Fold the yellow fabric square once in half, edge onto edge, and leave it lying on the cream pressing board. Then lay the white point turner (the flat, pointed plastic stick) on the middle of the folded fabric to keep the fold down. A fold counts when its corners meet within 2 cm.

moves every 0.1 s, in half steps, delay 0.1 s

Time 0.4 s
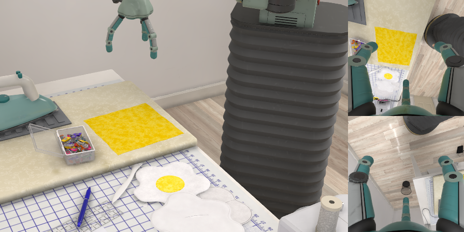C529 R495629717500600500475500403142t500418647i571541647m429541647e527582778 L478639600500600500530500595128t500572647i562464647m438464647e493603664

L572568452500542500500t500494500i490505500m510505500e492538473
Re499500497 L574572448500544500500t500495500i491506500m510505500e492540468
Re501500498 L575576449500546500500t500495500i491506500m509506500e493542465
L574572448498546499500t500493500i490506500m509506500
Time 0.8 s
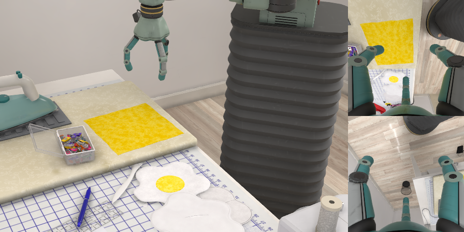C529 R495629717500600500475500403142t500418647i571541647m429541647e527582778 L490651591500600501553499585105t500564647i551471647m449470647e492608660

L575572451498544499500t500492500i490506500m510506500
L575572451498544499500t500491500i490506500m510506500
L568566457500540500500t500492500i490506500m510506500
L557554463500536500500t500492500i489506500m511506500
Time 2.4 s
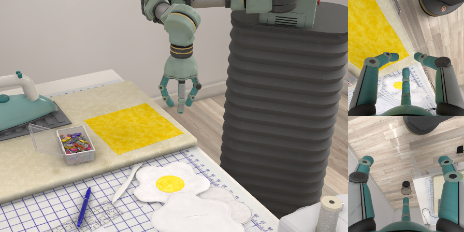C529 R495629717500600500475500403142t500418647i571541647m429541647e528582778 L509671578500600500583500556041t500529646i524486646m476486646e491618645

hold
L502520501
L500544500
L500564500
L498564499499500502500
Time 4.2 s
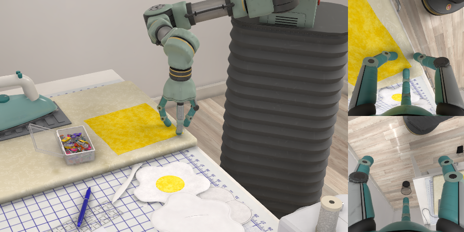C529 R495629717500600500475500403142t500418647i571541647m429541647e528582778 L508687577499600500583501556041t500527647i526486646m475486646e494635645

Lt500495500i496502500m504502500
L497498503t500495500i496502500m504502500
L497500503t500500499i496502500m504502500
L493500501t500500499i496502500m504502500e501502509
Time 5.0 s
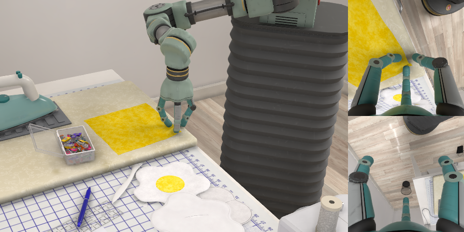C529 R495629717500600500475500403142t500418647i571541647m429541647e528581778 L506687578500600500583500556026t500524646i517491646m483491646e494634646

L497500503i496502500m504501500
L497500503t500501500m504501500
L497500503i496502500m504501500
Lm504501500
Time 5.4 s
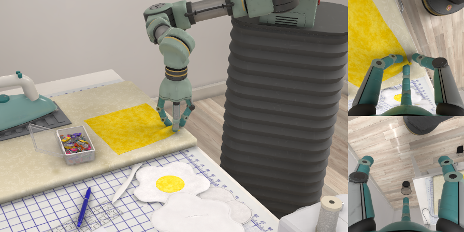C529 R495629717500600500475500403142t500418647i571541647m429541647e528581778 L505687578500600500583500556021t500524646i514493646m486493646e494634646

Li496502500m504501500
L502500501i496501500m504502500
Li496502500m505502500
Li495502500m505502500
Lt500499500i498500499m502500499
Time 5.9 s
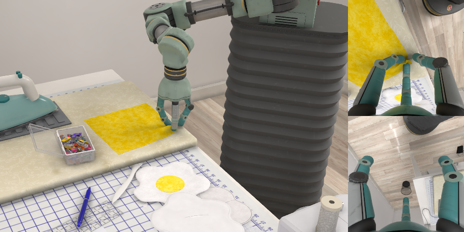C529 R495629717500600500475500403142t500418647i571541647m429541647e528581778 L504687578499600500583501556017t500525646i512495647m489495647e494634647

Lt500495499i493502497m507502497
Lt500492497i489505494m511505494
Lt500491497i487506493m512506493
Lt500498501i501498501m499499501
Lm499497501
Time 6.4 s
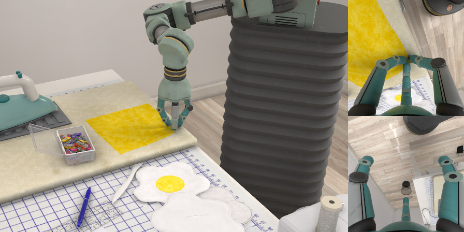C529 R495629717500600500475500403142t500418647i571541647m429541647e528581778 L504687578499600500583501556006t500517644i508498645m493498645e494634647

L506496502t500500502
Lt500497501
L502498501t500496501
Lt500496501
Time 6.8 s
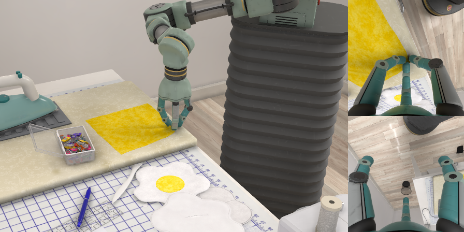C529 R495629717500600500475500403142t500418647i571541647m429541647e528581778 L505687578499600500583500556008t500516646i509496646m492496646e494634647

Lt500495500
Lt500494499
Lt500494499
Lt500495500
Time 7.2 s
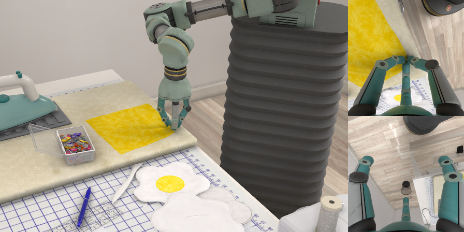C529 R495629717500600500475500403142t500418647i571541647m429541647e528581778 L505687578500600500583500556004t500510647i509495646m492495646e494634647

Lt500496500
L502492501t500495500
L501476503t500495500
L498458506t500494499
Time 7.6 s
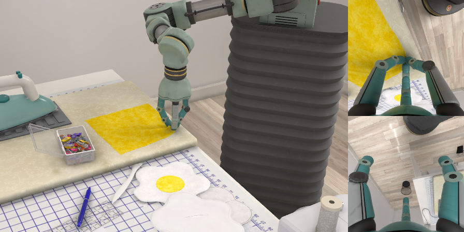C529 R495629717500600500475500403142t500418647i571541647m429541647e528581778 L505687578500600500583500556002t500506647i509494647m491495646e494634647

L499446508t500496498i496503498m504503498
L499448508t500493496i491506496m508505496
L501464507t500490494i487509493m512507493
Lt500490494
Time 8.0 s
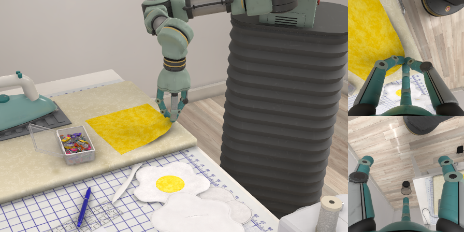C529 R495629717500600500475500403142t500418647i571541647m429541647e528581778 L504680579499600500583500556000t500504647i509494647m493496646e492627648

hold
hold
hold
hold
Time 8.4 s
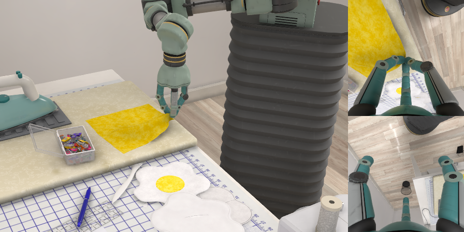C529 R495629717500600500475500403142t500418647i571541647m429541647e528581778 L504678580500600500583500556000t500504647i509494647m493496646e492626648

hold
L493480517
L482464534
L470456552500502500500
L463464563
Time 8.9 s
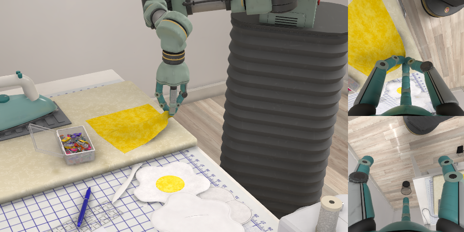C529 R495629717500600500475500403142t500418647i571541647m429541647e528581778 L502676582499600500583500556000t500505647i509494647m493496646e492624650

L461488568500502500500
L458510569500502500500
L464528561
L471534549500502500500
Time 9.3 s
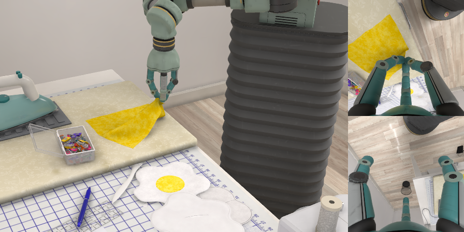C529 R495629717500600500475500403142t500418647i571541647m429541647e528581778 L495673593500600500583500555000t500505647i509494647m493496646e494622662

L481538535
L487540525
L492540518e516540518
L494538515i488507493
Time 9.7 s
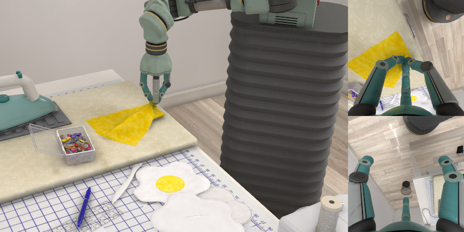C529 R495629717500600500475500403142t500418647i571541647m429541647e528581778 L491679600500600500584500555000t500504647i509494647m494496646e497630669

L496526509t500496496i492505495m505503496
Lt500507499i501500498m496498500
Lt500514499i507496499m490494501
Lt500514500i509494500m489494501
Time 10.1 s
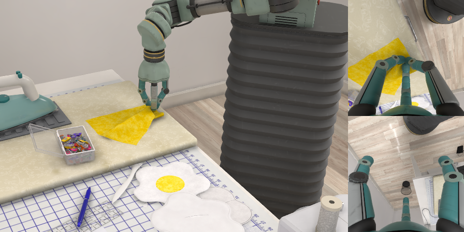C529 R495629717500600500475500403142t500418647i571541647m429541647e528581778 L490685602500600500584500555001t500507646i509495646m493496645e499635671

L504496502m492495501
Li503498501m496498501
hold
L502492501t500505500i504497500m496497500
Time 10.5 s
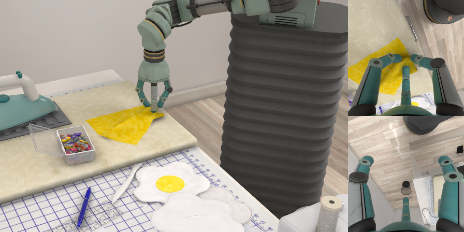C529 R495629717500600500475500403142t500418647i571541647m429541647e528581778 L490685602500600500584500555025t500520646i517490646m483490646e499635671

L502474501t500510500i509495500m491495500
L503452499500502500500
L499436493
L495436481500506500500
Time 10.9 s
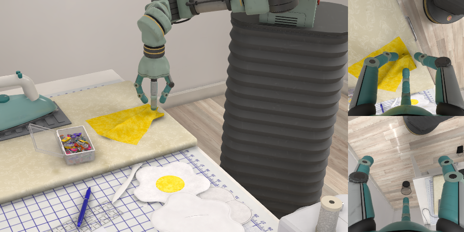C529 R495629717500600500475500403142t500418647i571541647m429541647e528581778 L489680602500600500584500554042t500530646i525486646m475486647e498632671

L483452452500512500500
L473472424500520500500
L465490403500526500500
L460498394500528500500
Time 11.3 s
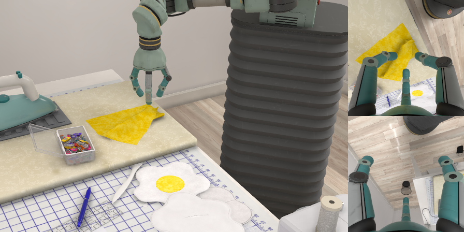C529 R495629717500600500475500403142t500418647i571541647m429541647e528581778 L486673593500600500588500547045t500530646i526485646m474485647e494623664

L458502392499528502500e484494392
L458500392499528502500
L460500392499528502500
L461500397499526502500
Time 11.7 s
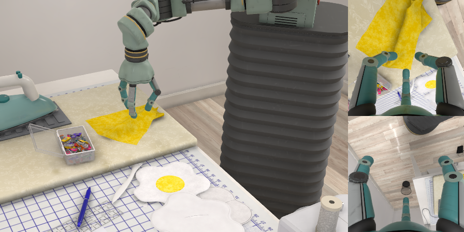C529 R495629717500600500475500403142t500418647i571541647m429541647e528581778 L478674574500600500595500532045t500530646i526485646m474485647e491621645

L468500411497524501500
L475500431497518501500
L486498460497512501500
hold
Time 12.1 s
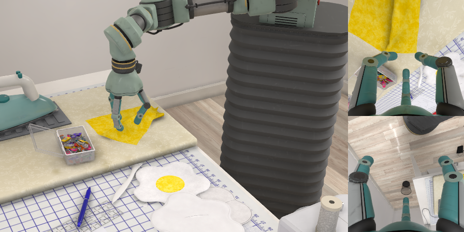C529 R495629717500600500475500403142t500418647i571541647m429541647e528581778 L472674558501600500598499518045t500530646i526485646m474485647e492621627

hold
hold
hold
L505522498500496500500
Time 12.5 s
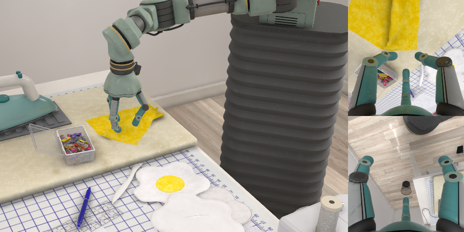C529 R495629717500600500475500403142t500418647i571541647m429541647e528581779 L471674557500600500599500517045t500530646i526485646m474485647e492621625

L506546496502492501500
L506560496502492501500
L505552498500494500500
L504540500
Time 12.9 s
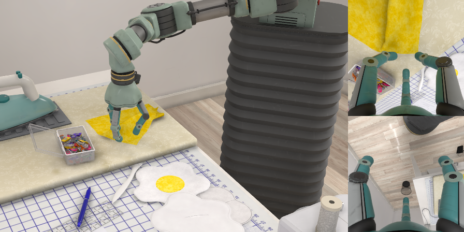C529 R495629717500600500475500403142t500418647i571541647m429541647e528581778 L472682556500600501598500521045t500530646i526485646m474485647e493626623

L504530502499498502500
L503516503
hold
L503502503500500500500
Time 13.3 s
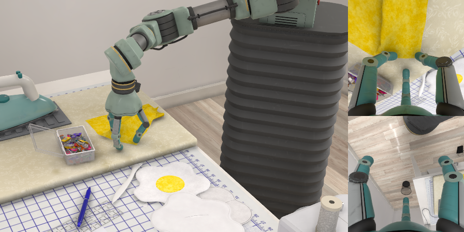C529 R495629717500600500475500403142t500418647i571541647m429541647e528581778 L472687556499600500598501522045t500530646i526485646m473485646e495631623

hold
hold
L503500503t500497500i497502500m503502500
L500500504t500496500m504502500
L500498506
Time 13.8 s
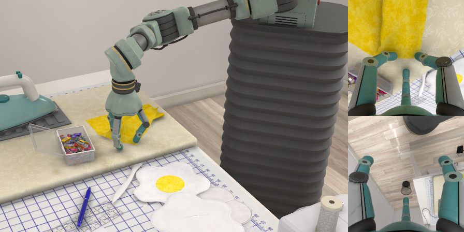C529 R495629717500600500475500403142t500418647i571541647m429541647e528581778 L472687556500600500598500522043t500529646i525485646m474485646e495632623

L500500506t500496500i497502500m504502500
L501500507t500496500i497502500m504502500
L501500507t500496500i497502500m504502500
L499500508t500496500i497502500m504502500
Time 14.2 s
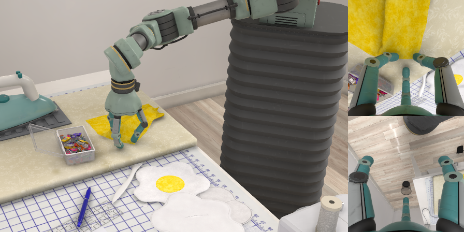C529 R495629717500600500475500403142t500418647i571541647m429541647e528581778 L472687557500600500598500522034t500525646i522487646m479488646e494632623

L499500508t500496500i497502500m504502500
L499500508t500496500i497502500m504502500
L499500508t500496500i497502500m504502500
L499500508t500496500m504502500
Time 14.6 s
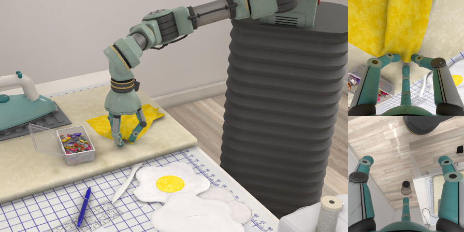C529 R495629717500600500475500403142t500418647i571541647m429541647e528581778 L471687558500600500598500522026t500521646i519489646m483490646e494632624

L499500508t500496500i497502500m504502500
L499500508t500496500m504502500
L499500508t500496500i497502500m504502500
Lt500496500m504502500
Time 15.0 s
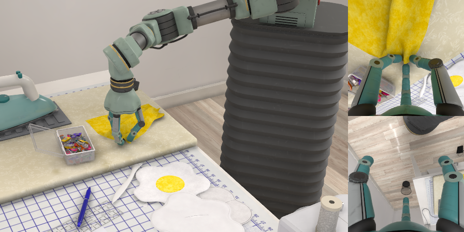C529 R495629717500600500475500403142t500418647i571541647m429541647e528581778 L471687559500600500598500522017t500516646i516490646m487493646e494632625

Lt500496500i497502500m504502500
Lt500496500m504502500
Lt500496500i497502500m504502500
Lt500499500i497503500m504503500
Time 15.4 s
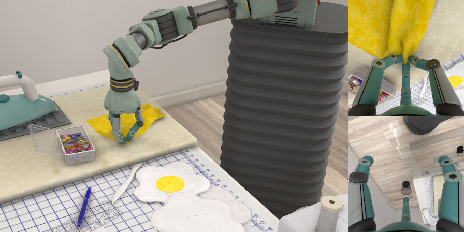C529 R495629717500600500475500403142t500418647i571541647m429541647e528581778 L471687559500600500598500522009t500513647i513492646m492495647e494632625

Lt500501500i496503500m504503500
Li496503500m505503500
Li495503500m506503500
Lt500498499i498501499m503501499
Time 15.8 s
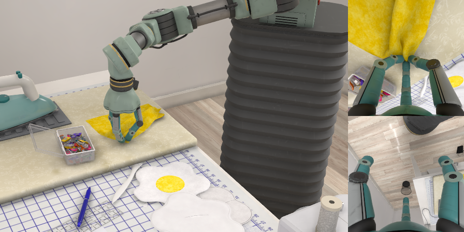C529 R495629717500600500475500403142t500418647i571541647m429541647e528581778 L470687559500600500598500522006t500514647i512494647m495498648e494632625

L502496501t500493497i493503496m507503495
L499478502t500490496i489505494m510505493
L497456503t500490496i488506493m511506492
L496442505
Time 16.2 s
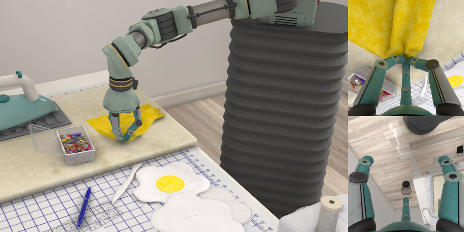C529 R495629717500600500475500403142t500418647i571541647m429541647e528581778 L470686559500600500598500522000t500510646i510495646m497499646e494631625

L498446506
L500466504
L501484503t500494497
hold
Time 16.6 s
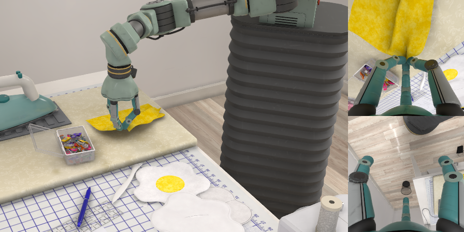C529 R495629717500600500475500403142t500418647i571541647m429541647e528581778 L469678560500600500598500522000t500509646i508496645m497498646e493625626

hold
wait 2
Li491504495
hold
hold
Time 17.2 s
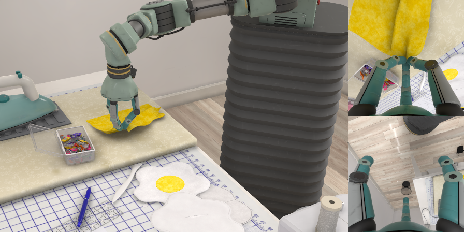C529 R495629717500600500475500403142t500418647i571541647m429541647e528581778 L469678560500600500598500522000t500509646i508497645m497498646e493625626

hold
hold
hold
hold
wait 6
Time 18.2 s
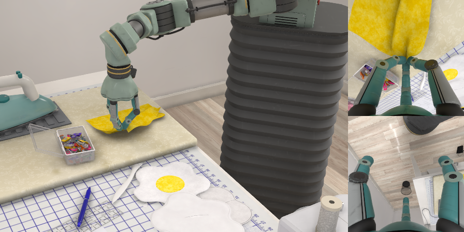C529 R495629717500600500475500403142t500418647i571541647m429541647e528581778 L469678560500600500598500522000t500509646i508497645m497498646e493625626

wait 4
L491482511500510500500
L481466520500520500500
L468454530500530500500
L465458531500532500500
L463472532500534500500
